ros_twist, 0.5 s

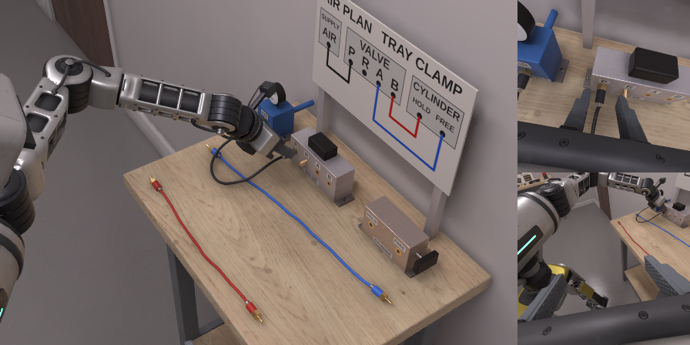R 312 -50 333, -31 84 -45, 93 37 5, 110. L 467 633 77, 55 39 -74, 58 -81 0, 36. Base. Camera 472 -478 1079, -4 72 -70, 100 5 0

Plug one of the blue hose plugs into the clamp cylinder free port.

right_twist: {linear: {x: 0.000, y: 0.000, z: 0.000}, angular: {x: 0.00, y: 0.00, z: 0.00}}
right_gripper: {position: 0.110}
left_twist: {linear: {x: 0.072, y: -0.235, z: 0.030}, angular: {x: -0.01, y: -0.06, z: -0.90}}
left_gripper: {position: 0.045}
cmd_vel: {linear: {x: 0.000, y: 0.000}, angular: {z: 0.000}}
